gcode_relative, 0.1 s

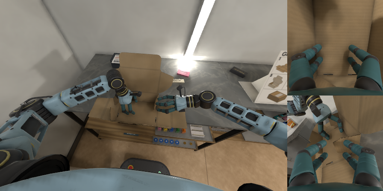R 428 -42 73, 0 94 -35, 87 -18 -47, 40, tips 19 -28 131, 19 28 131, -19 28 131, -19 -28 131. L 425 115 22, 0 -24 -97, -100 0 0, 65, tips 18 41 131, 19 -41 131, -19 -41 131, -19 42 131. Base. Head 7 53. Camera 126 8 537, 60 7 -80, 12 -99 0

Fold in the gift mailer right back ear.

T1 G91 G1 X1.8 Y6.3 Z-0.4 A-0.3 B0.6 C-0.6 S37.7
